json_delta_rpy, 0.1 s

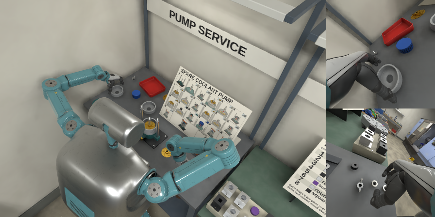R 334 -267 39, 13 -6 -99, -47 -88 0, 29, tips 16 17 107, 16 77 107, 6 43 74. L 568 466 51, 0 0 -100, -100 1 0, 96, tips 15 12 123, 24 -105 124, 6 -106 125. Base. Camera -222 -476 1240, 53 37 -76, 60 -80 3

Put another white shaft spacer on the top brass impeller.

{"right": {"position": {"x": -0.4, "y": -3.9, "z": -5.7}, "rotation": {"roll": -0.1, "pitch": 0.0, "yaw": -0.7}}}
